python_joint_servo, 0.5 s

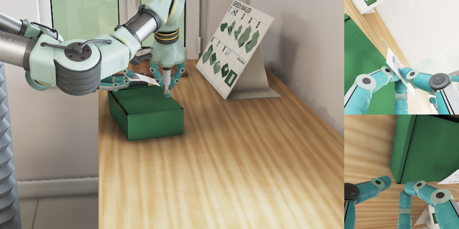R joints 71 29 -52 77 115 -115 6, 617 -152 934, 12 35 -93, 29 88 37, 16, tips 0 -25 148, 8 9 148, -5 10 148. L joints 59 19 -98 118 9 -115 -50, 548 0 920, 99 -13 -9, 9 -1 100, 0, tips 0 7 146, 5 -4 146, -5 -4 146. Torso joints 330. Base. Camera 237 -1470 1355, 27 90 -34, 96 -29 0
right.servo_j([1.237, 0.504, -0.909, 1.339, 2.014, -1.999, 0.108])
right.gripper.move(0.016)
right.move_thumb(0.000, -0.025, 0.148)
right.move_index(0.008, 0.009, 0.148)
right.move_middle(-0.005, 0.010, 0.148)
left.servo_j([1.024, 0.337, -1.707, 2.065, 0.149, -2.003, -0.881])
left.gripper.move(0.000)
left.move_thumb(0.000, 0.007, 0.146)
left.move_index(0.005, -0.004, 0.146)
left.move_middle(-0.005, -0.004, 0.146)
torso.move(0.330)
base.move(0.000, 0.000, 0.000)

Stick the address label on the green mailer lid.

right.servo_j([1.235, 0.504, -0.908, 1.339, 2.012, -1.998, 0.107])
right.gripper.move(0.014)
right.move_thumb(0.000, -0.025, 0.147)
right.move_index(0.006, 0.008, 0.147)
right.move_middle(-0.004, 0.009, 0.147)
left.servo_j([1.022, 0.303, -1.700, 2.037, 0.159, -2.018, -0.880])
left.gripper.move(0.010)
left.move_thumb(0.000, -0.008, 0.137)
left.move_index(-0.014, 0.008, 0.131)
left.move_middle(0.013, 0.007, 0.132)
base.move(0.000, 0.000, 0.001)
